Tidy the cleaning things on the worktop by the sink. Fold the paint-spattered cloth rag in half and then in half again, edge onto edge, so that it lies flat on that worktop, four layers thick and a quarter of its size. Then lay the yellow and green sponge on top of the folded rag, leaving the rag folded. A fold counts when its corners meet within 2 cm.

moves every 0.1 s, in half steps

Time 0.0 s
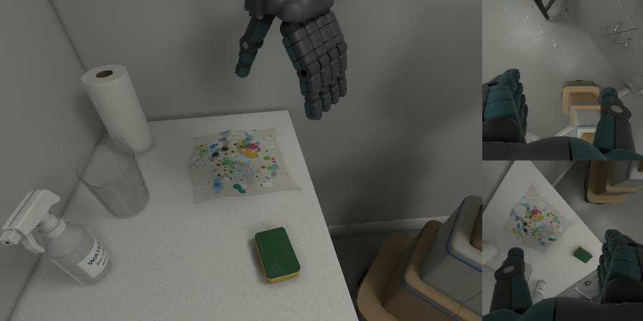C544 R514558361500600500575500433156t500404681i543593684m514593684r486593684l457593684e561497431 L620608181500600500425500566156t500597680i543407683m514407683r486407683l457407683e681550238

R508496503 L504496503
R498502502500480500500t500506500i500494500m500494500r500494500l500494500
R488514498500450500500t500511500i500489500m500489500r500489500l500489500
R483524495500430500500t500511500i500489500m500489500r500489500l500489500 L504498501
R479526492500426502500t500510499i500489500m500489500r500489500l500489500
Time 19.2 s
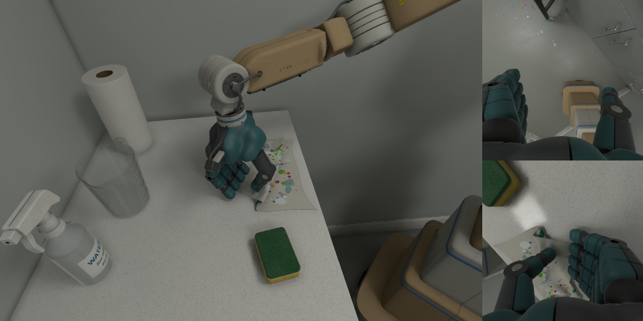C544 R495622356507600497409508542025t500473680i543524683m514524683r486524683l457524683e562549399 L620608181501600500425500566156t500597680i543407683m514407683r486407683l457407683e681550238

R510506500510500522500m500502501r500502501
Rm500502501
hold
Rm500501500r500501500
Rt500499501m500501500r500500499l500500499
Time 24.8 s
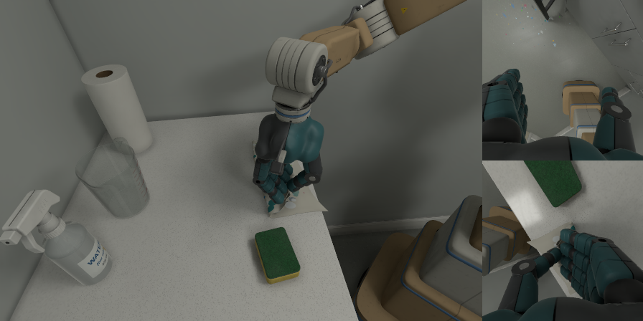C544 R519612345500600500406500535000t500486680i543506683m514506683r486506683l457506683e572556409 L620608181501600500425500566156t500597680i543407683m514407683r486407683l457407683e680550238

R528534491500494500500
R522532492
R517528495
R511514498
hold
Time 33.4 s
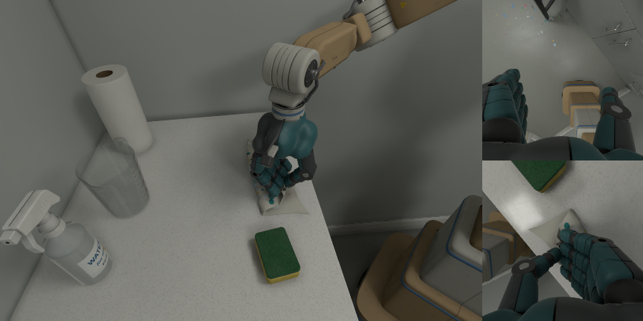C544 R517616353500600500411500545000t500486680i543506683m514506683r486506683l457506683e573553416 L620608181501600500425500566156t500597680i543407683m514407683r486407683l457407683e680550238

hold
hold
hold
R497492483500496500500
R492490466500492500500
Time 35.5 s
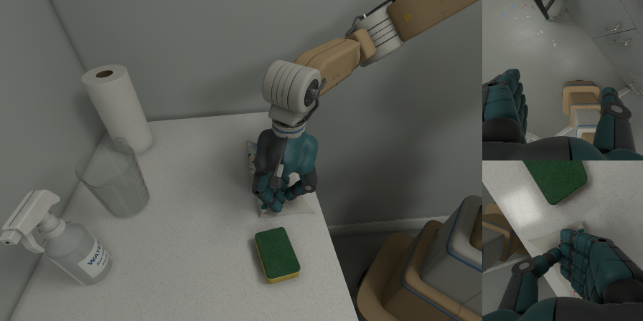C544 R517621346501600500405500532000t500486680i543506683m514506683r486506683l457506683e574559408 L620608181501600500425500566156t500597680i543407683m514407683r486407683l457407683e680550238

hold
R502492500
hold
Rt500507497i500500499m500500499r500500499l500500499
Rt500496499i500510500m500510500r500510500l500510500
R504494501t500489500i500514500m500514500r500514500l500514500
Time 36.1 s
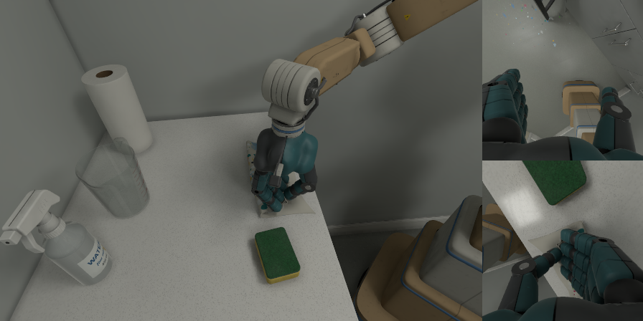C544 R517620346500600500405500532000t500486680i543507683m514507683r486507683l457507683e574559408 L620608181501600500425500566156t500597680i543407683m514407683r486407683l457407683e680550238

Rt500486501i500515500m500516500r500516500l500515500
Rt500489501
hold
Rm500502500r500502500
Rt500499500
hold
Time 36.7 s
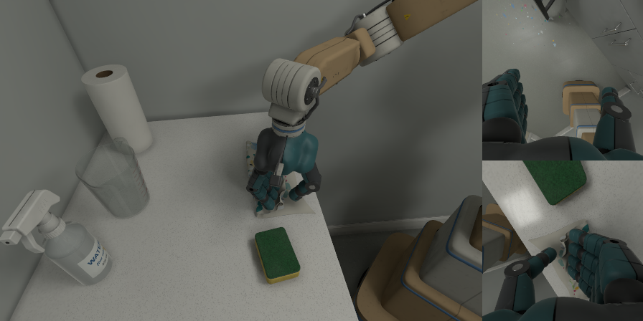C544 R517620346501600500405500532023t500474680i543523683m514523683r486523683l457523683e573559408 L620608181501600500425500566156t500597680i543407683m514407683r486407683l457407683e680550238

hold
R501476504
R499458508500498502500t500503500i500498500m500498500r500498500l500498500
R491458517500490502500t500505500i500496500m500496500r500496500l500496500
R487470528500482500500i500496500m500496500r500496500l500496500
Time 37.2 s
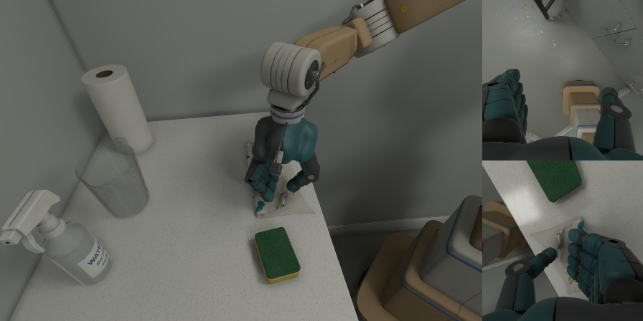C544 R515613349500600500404500528019t500476680i543521683m514521683r486521683l457521683e571555411 L620608181501600500425500566156t500597680i543407683m514407683r486407683l457407683e680550238

R480480541500476498500t500504500i500496500m500496500r500496500l500496500
R477486547500472500500t500503499i500499500m500499500r500499500l500499500
R477496549500472500500t500502500i500499500m500499500r500499500l500499500
R479504547500472500500t500503499
R479508547500470500500t500507497i500497499m500497499r500497499l500497499
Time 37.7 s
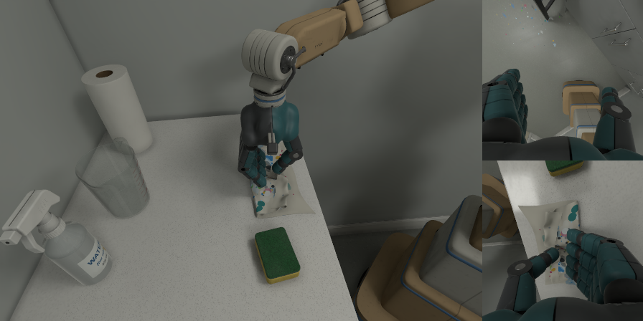C544 R508613361501600500400501502013t500480680i543518683m514518683r486518683l457518683e569547418 L620608181501600500425500566156t500597680i543407683m514407683r486407683l457407683e680550238

R480510545500472502500t500501500i500500501m500500501r500500501l500500501
R489506526500484502500t500504499i500498500m500498500r500498500l500498500
R498498510t500507498i500497499m500497499r500497499l500497499
Rt500498501i500499500m500499500r500499500l500499500
R504496501500500500500i500501500m500501500r500501500l500501500
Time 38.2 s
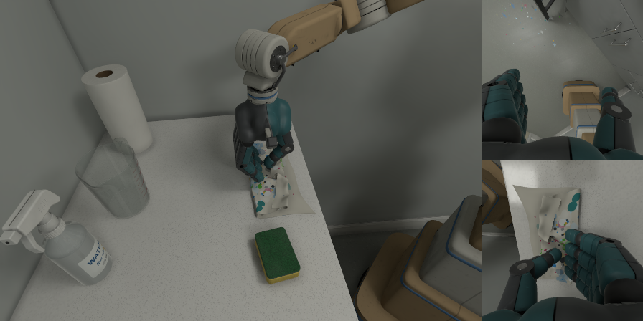C544 R506615366500600500400500491006t500484679i543516683m514516683r486516683l457516683e569545421 L620608181501600500425500566156t500597680i543407683m514407683r486407683l457407683e681550238

R504496501
hold
R502496500500502502500t500495501i500503500m500503500r500503500l500503500
R499496496500514502500t500490500i500508500m500508500r500508500l500508500
R497496491502528500500t500485500i500514500m500514500r500514500l500514500
R494496489502536500500t500482500i500517500m500517500r500517500l500517500
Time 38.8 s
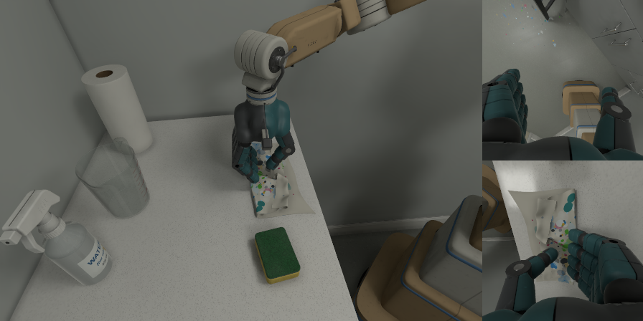C544 R505615365500600500400500501024t500475680i543524683m514524683r486524683l457524683e569546419 L620608181501600500425500566156t500597680i543407683m514407683r486407683l457407683e680550238

R492498486500536502500t500480500i500518500m500518500r500518500l500518500
R494498489500536502500t500479500i500519500m500519500r500519500l500519500
R494498491500536502500t500478500i500519500m500519500r500519500l500519500
R494496489500536502500t500478500i500519500m500519500r500519500l500519500
R494496489500534500500t500478500i500519500m500519500r500519500l500519500
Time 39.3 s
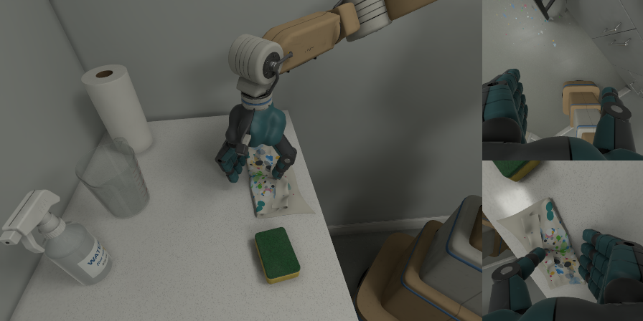C544 R502615361499600500406499535078t500448681i543552684m514552684r486552684l457552684e568548415 L620608181501600500425500566156t500597680i543407683m514407683r486407683l457407683e681550238

R494496489502534500500t500484500i500513500m500513500r500513500l500513500
R494498489502536502500
R494498489500536502500
R494496489500534502500
R494496489500534502500
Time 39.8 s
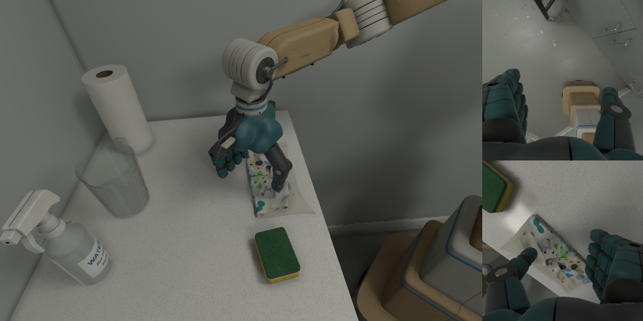C544 R500616358499600501423499564105t500433681i543564684m514564684r486564684l457564684e566549410 L620608181501600500425500566156t500597680i543407683m514407683r486407683l457407683e681550238

R494498489500534502500
R492498488500534502500
R494498491502536500500
R494496491502536500500
R494496489500532502500
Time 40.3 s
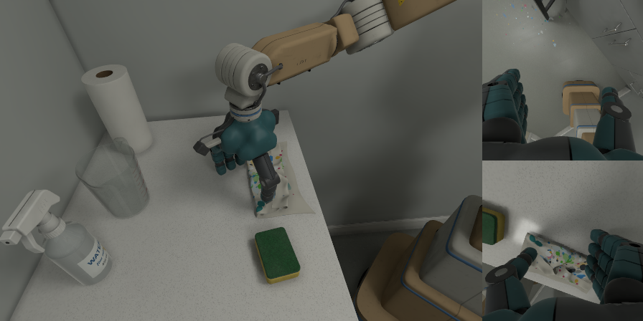C544 R497616355500600502449498586105t500433681i543564684m514564684r486564684l457564684e565550404 L620608181501600500425500566156t500597680i543407683m514407683r486407683l457407683e681550238

R499496494500520502500
R502496498
hold
hold
R504508501
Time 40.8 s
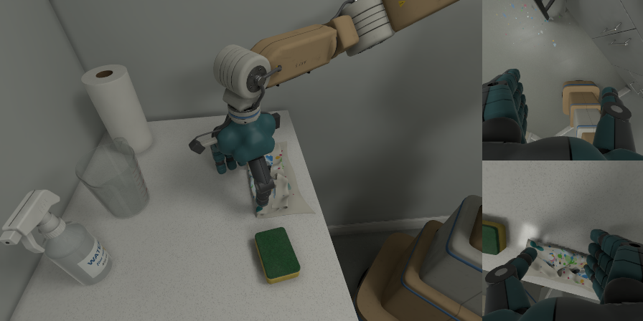C544 R496617354499600502456498590106t500433681i543564684m514564684r486564684l457564684e565550403 L620608181501600500425500566156t500597680i543407683m514407683r486407683l457407683e681550238

R504522501
R504528501
R504526501
R504514501
hold
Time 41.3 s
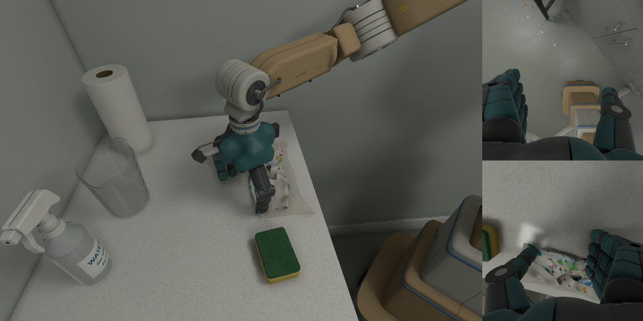C544 R496623354499600501456499590106t500433680i543564684m514564684r486564684l457564684e566553401 L620608181500600500425500566156t500597680i543407683m514407683r486407683l457407683e681550238

hold
hold
R526500501
R551500501502502500500
R567500502502504500500
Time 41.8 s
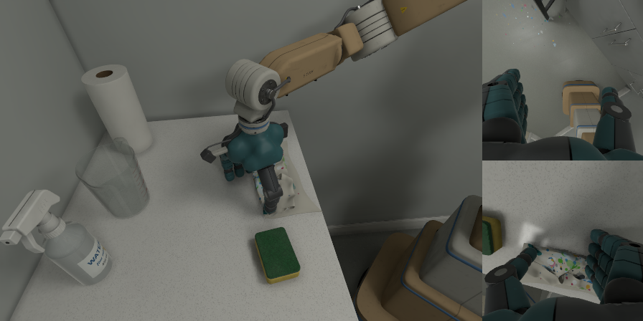C544 R502623354499600500457499590106t500432680i543564684m514564684r486564684l457564684e568554405 L620608181501600500425500566156t500597680i543407683m514407683r486407683l457407683e680550238

R569500502504506501500
R546500502
R520500502
hold
hold
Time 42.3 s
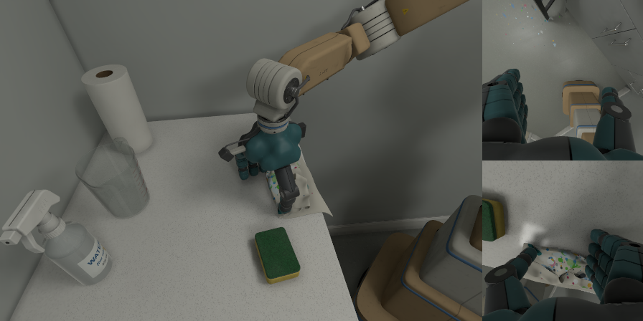C544 R510623354499600501459499591106t500432680i543564684m514564684r486564684l457564684e572556410 L620608181501600500425500566156t500597680i543407683m514407683r486407683l457407683e680550238

R504502503499500504500
R506502503496500509500
R506500503497500508500
R508500501
R530502501500502500500
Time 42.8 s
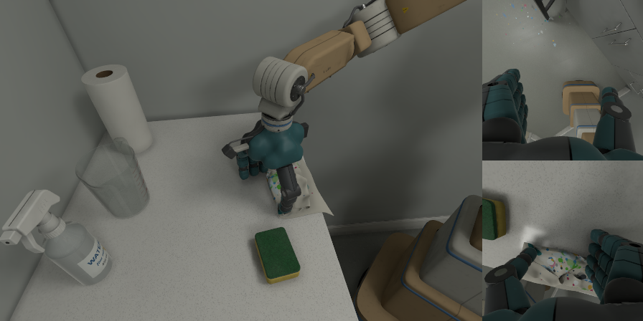C544 R510623354495600499459499591106t500432680i543564684m514564684r486564684l457564684e573556413 L620608181500600500425500566156t500597680i543407683m514407683r486407683l457407683e680550238

R553502499500504500500
R544502502
hold
R506502503
hold
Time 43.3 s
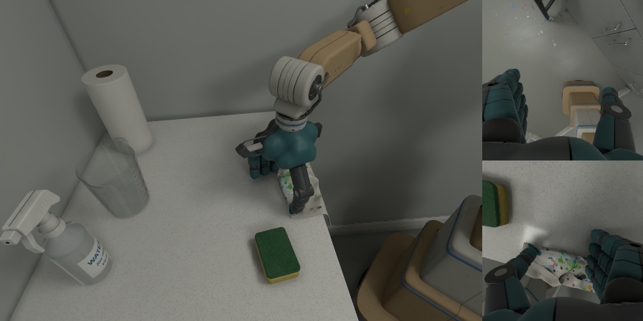C544 R517623353495600499460499592107t500432680i543565683m514565683r486565683l457565683e576557416 L620608181500600500425500566156t500597680i543407683m514407683r486407683l457407683e680550238

hold
hold
hold
hold
hold
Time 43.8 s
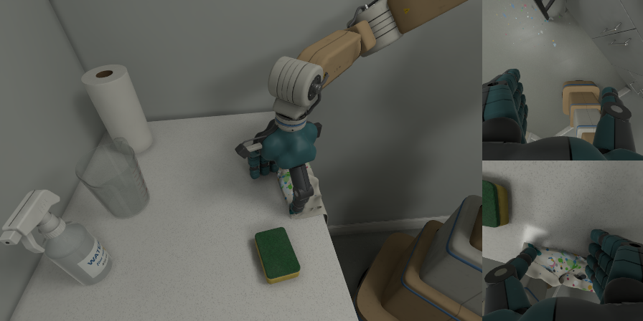C544 R517623353496600499460499592107t500432680i543565683m514565683r486565683l457565683e576557416 L620608181501600500425500566156t500597680i543407683m514407683r486407683l457407683e680550238

hold
hold
Rt500501500
hold
R508502501
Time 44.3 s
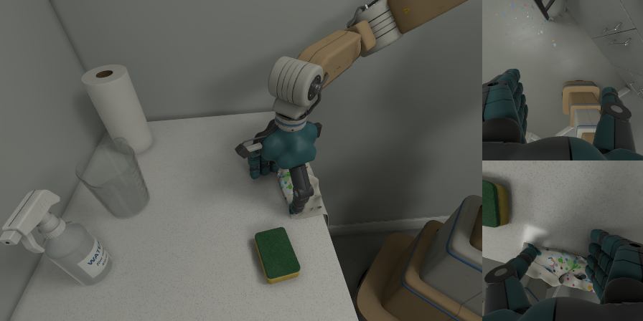C544 R517623353496600499460499592107t500432680i543565683m514565683r486565683l457565683e576557416 L620608181501600500425500566156t500597680i543407683m514407683r486407683l457407683e680550238

R512502500502500502500
R526502501502502502500
R544502502502504500500
R552502503502504500500t500497500i500502500m500502500r500502500l500503500
R551504501l500504500
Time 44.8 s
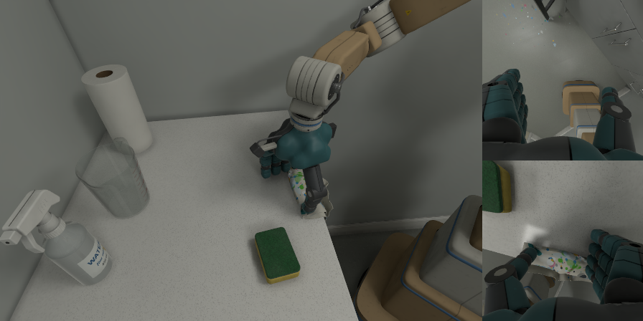C544 R525623353495600499463499593108t500432680i543565684m514565684r486565684l457565684e580558419 L620608181501600500425500566156t500597680i543407683m514407683r486407683l457407683e680550238

R540504501502502500500t500496500i500502500m500502500r500502500
Rl500503500
Rt500497500l500503500
hold
hold
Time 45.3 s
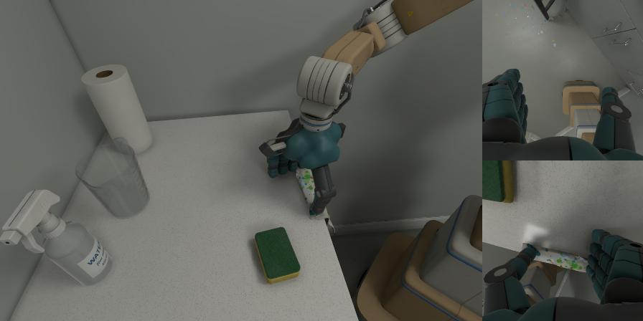C544 R528623353495600499463499593111t500430680i543567684m514567684r486567684l457567684e582559420 L620608181501600500425500566156t500597680i543407683m514407683r486407683l457407683e680550238

Rl500503500
hold
hold
hold
Rt500497500
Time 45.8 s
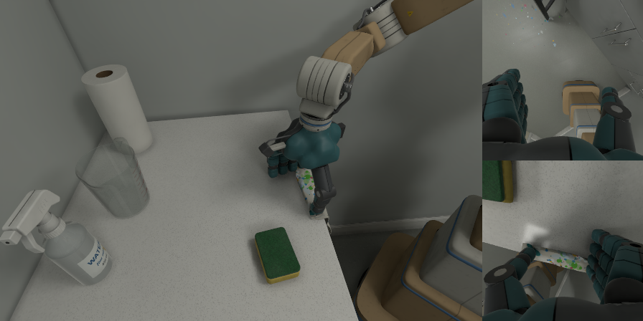C544 R528623353495600499463499593111t500430680i543567684m514567684r486567684l457567684e582559420 L620608181501600500425500566156t500597680i543407683m514407683r486407683l457407683e680550238

hold
Rl500504500
hold
hold
Rt500498500
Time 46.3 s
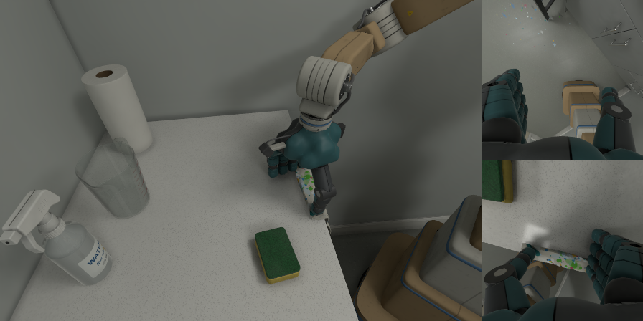C544 R528623353495600499463499593112t500429680i543567684m514567684r486567684l457567684e582559420 L620608181501600500425500566156t500597680i543407683m514407683r486407683l457407683e680550238

hold
hold
hold
Rt500499500
hold
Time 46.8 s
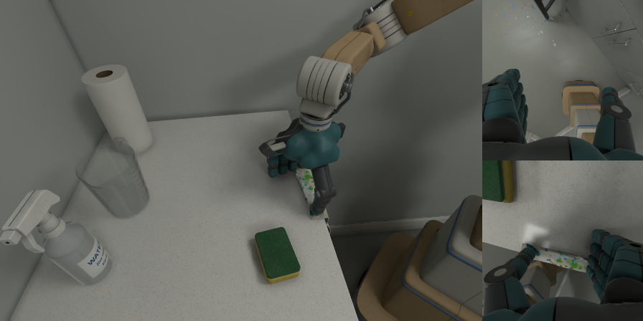C544 R528623353495600499463499593112t500429680i543567684m514567684r486567684l457567684e582559420 L620608181501600500425500566156t500597680i543407683m514407683r486407683l457407683e680550238

hold
hold
hold
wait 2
Rl500504500
hold
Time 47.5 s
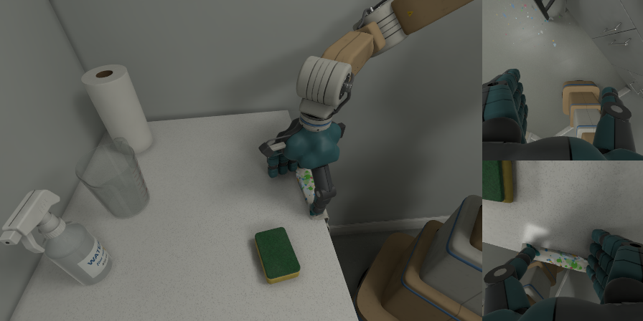C544 R528623353495600499463499593112t500429680i543567684m514567684r486567684l457567684e582559420 L620608181501600500425500566156t500597680i543407683m514407683r486407683l457407683e680550238

R498502502
R478502500
R459502501
R453502500t500500501
R451502499
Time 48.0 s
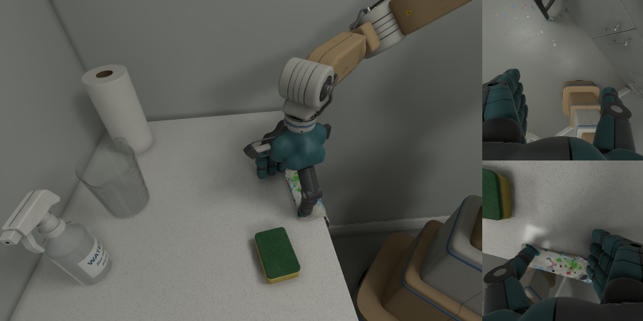C544 R520623352496600499463499593113t500428680i543567684m514567684r486567684l457567684e578558417 L620608181500600500425500566156t500597680i543407683m514407683r486407683l457407683e680550238

R449502499t500501501
R447502499
R442502498501498504500i500499500m500499500r500499500l500501500
R434502496501494504500t500505500i500498500m500498500r500498500l500498500
R428502493502492502500t500509500i500496500m500496500r500496500l500496500
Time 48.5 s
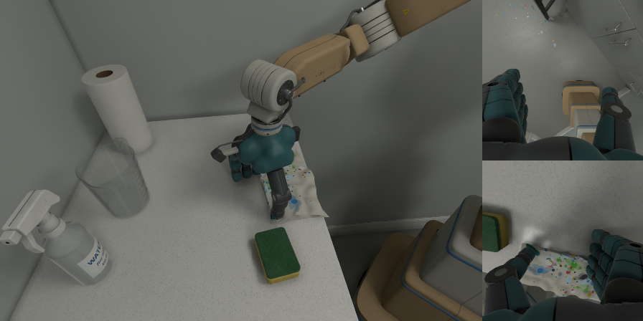C544 R505623351496600499461499592112t500429681i543566684m514566684r486566684l457567684e571556407 L620608181500600500425500566156t500597680i543407683m514407683r486407683l457407683e680550238

R428500491502492502500t500510500
R429500489501492504500t500507500i500496500m500496500r500496500l500496500
R429500489501490506500i500496500m500496500r500496500l500496500
R431500489501490504500
R443500492501492504500i500497500m500497500r500497500l500497500
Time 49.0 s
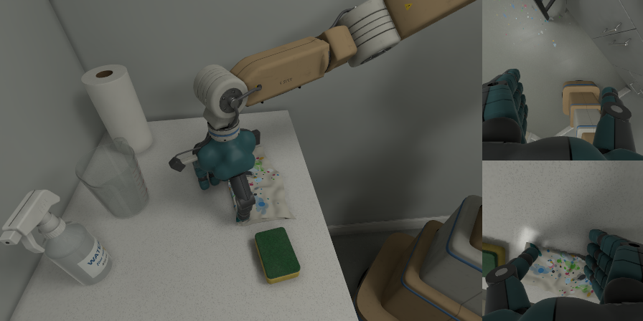C544 R484623348497600499452500588100t500436680i543561683m514561683r486561683l457561683e561550390 L620608181501600500425500566156t500597680i543407683m514407683r486407683l457407683e680550238

R470500495
R496500499501498504500i500498500m500498500r500498500l500498500
Rt500501500
hold
hold
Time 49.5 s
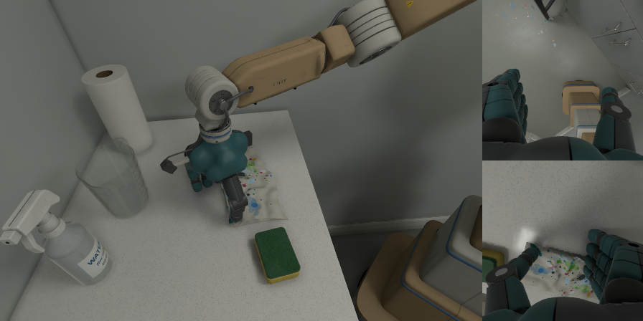C544 R481623347496600499451499587098t500436680i543560683m514560683r486560683l457560683e559548386 L620608181501600500425500566156t500597680i543407683m514407683r486407683l457407683e681550238

R504498501
R504494501t500498500i500503500m500503500r500503500l500503500
R506480501t500496500i500505500m500505500r500505500l500505500
R506464503i500506500m500506500r500506500l500506500
R504466501i500504500m500504500r500504500l500504500
hold
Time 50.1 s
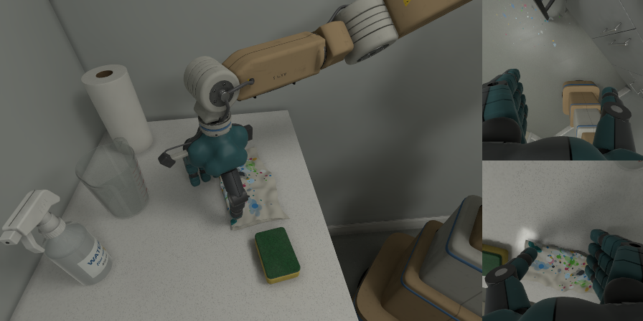C544 R481618347495600499451498587106t500433680i543565683m514565683r486565683l457565683e559547388 L620608181501600500425500566156t500597680i543407683m514407683r486407683l457407683e681550238

hold
hold
R516486513500508498500t500504500i500496500m500496500r500496500l500496500
R528476525501516496500t500510500i500490500m500490500r500490500l500490500
R533472532501520494500t500512500i500488500m500488500r500488500l500488500
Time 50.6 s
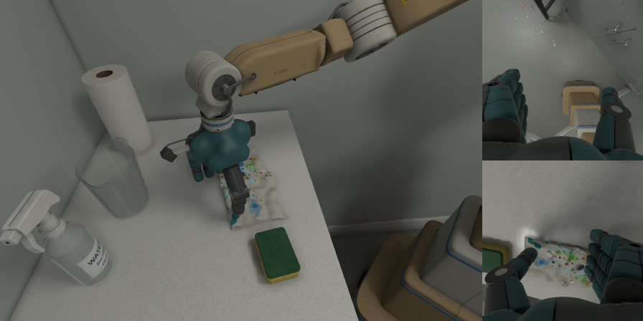C544 R483616350496600500456498590101t500435680i543562683m514562683r486562683l457562683e559547392 L620608181501600500425500566156t500597680i543407683m514407683r486407683l457407683e681550238

R531478530499520494500t500512500i500488500m500488500r500488500l500488500
R528486525499516496500t500512500i500488500m500488500r500488500l500488500
R526494525500514498500t500512500i500488500m500488500r500488500l500488500
R522498522500512498500t500512500i500488500m500488500r500488500l500488500
R522500522500512498500t500512500i500488500m500488500r500488500l500488500
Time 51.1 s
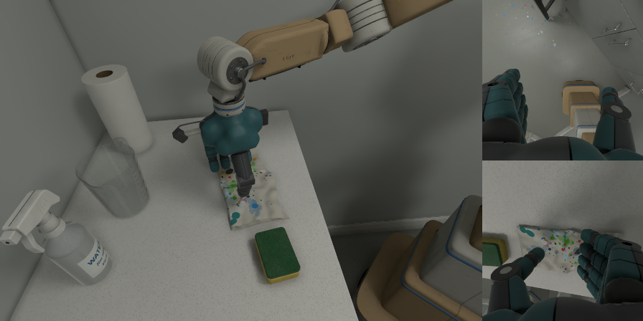C544 R490614356499600500470500595067t500450680i543544684m514544684r486544684l457544684e561547402 L620608181501600500425500566156t500597680i543407683m514407683r486407683l457407683e681550238

R522500522500512500500t500512500i500488500m500488500r500488500l500488500
R522500522500510500500t500512500i500489500m500489500r500489500l500489500
R516498515500506500500t500511500i500495500m500495500r500495500l500495500
Rt500505500i500496500m500496500r500496500l500496500
Rt500505500
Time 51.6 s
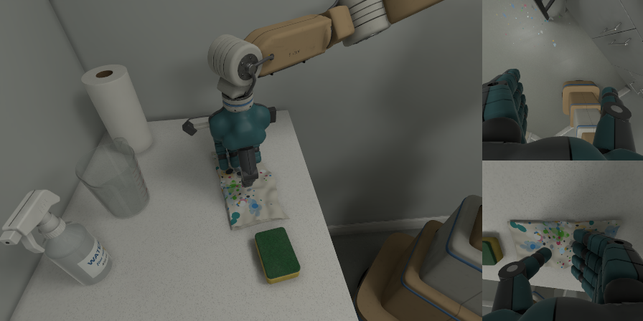C544 R493615361499600500477500597041t500464681i543531684m514531684r486531684l457531684e564547407 L620608181501600500425500566156t500597680i543407683m514407683r486407683l457407683e681550238

Rt500503499i500498500m500498500r500498500l500498500
R504500501t500503500
R511516496498500500500t500504499i500498500m500498500r500498500l500498500
R516534491t500501500i500499500m500499500r500499500l500499500
R514536492i500501500m500501500r500501500l500501500
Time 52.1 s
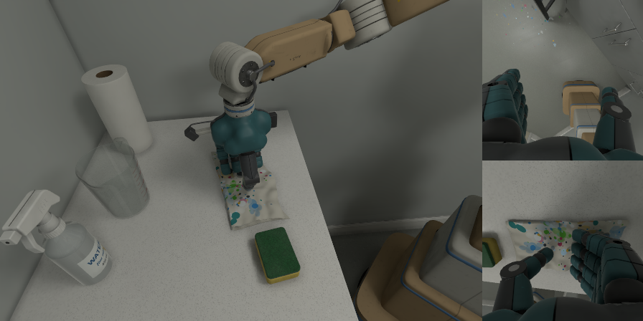C544 R495619359500600500477500597035t500467680i543528683m514528683r486528683l457528683e565549406 L620608181501600500425500566156t500597680i543407683m514407683r486407683l457407683e681550238

R507526495500500500500i500501500m500501500r500501500l500501500
R504512499
hold
hold
hold
Rt500504500i500495500m500495500r500495500l500495500
